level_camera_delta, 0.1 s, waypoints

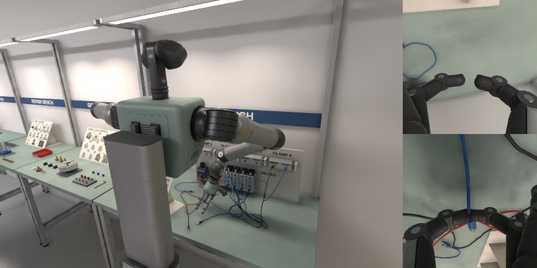R 0 756 1071, -24 97 9, -55 -6 -83, 0, tips 0 -8 127, 23 88 140, 0 4 129, -23 78 145. L -340 592 1384, 5 100 5, -67 0 75, 11, tips 0 15 129, 23 -103 129, 0 -14 130, -23 -103 129. Base. Camera 793, -2 31 95, 100 5 0

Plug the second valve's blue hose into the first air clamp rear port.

R486471513501516500500t500504499i500497501m500493497r500499500 L500500500500500499499t500500500i500500500m500500500r500500500 B500500500
